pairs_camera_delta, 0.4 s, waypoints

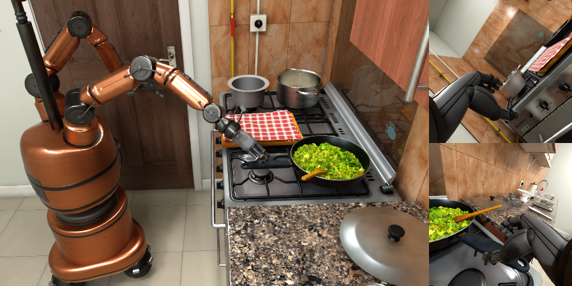R 165 36 1200, 65 58 49, 33 36 -87, 58, tips 13 4 105, 18 75 105, 3 75 105, -10 75 102. L -232 -251 1669, 73 57 38, -68 61 39, 61, tips 12 -2 104, 18 -76 106, 3 -76 105, -11 -76 102. Camera 1707, -3 -83 -55

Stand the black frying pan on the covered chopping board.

R: position x=+4 y=+11 z=-12 rotation rx=+1.2 ry=+3.1 rz=-0.3 grip=+1 thumb thumb_x=+0 thumb_y=+0 thumb_z=+0 index index_x=+0 index_y=+0 index_z=+0 middle middle_x=+0 middle_y=+0 middle_z=+0 ring ring_x=+0 ring_y=+0 ring_z=+0 | L: position x=+0 y=+0 z=+0 grip=+1 thumb thumb_x=+0 thumb_y=+0 thumb_z=+0 index index_x=+0 index_y=+0 index_z=+0 middle middle_x=+0 middle_y=+0 middle_z=+0 ring ring_x=+0 ring_y=+0 ring_z=+0
